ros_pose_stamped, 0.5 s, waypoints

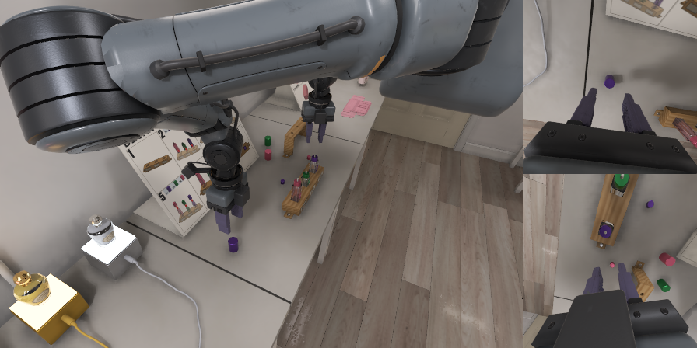R 268 -183 917, 0 0 -100, 87 49 0, 30. L 323 246 913, 0 0 -100, 1 -100 0, 46. Camera 46 624 1440, 35 -68 -64, -89 -46 0
right_pose: {position: {x: 0.2683, y: -0.1834, z: 0.9168}, orientation: {x: -0.507, y: -0.862, z: -0.001, w: 0.002}}
right_gripper: {position: 0.0296}
left_pose: {position: {x: 0.3230, y: 0.2462, z: 0.9131}, orientation: {x: 1.000, y: 0.003, z: 0.000, w: 0.002}}
left_gripper: {position: 0.0456}

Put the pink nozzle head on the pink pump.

right_pose: {position: {x: 0.2813, y: -0.2078, z: 0.9123}, orientation: {x: -0.646, y: -0.764, z: -0.001, w: 0.002}}
left_pose: {position: {x: 0.3227, y: 0.2461, z: 0.9132}, orientation: {x: 1.000, y: -0.003, z: 0.001, w: 0.001}}
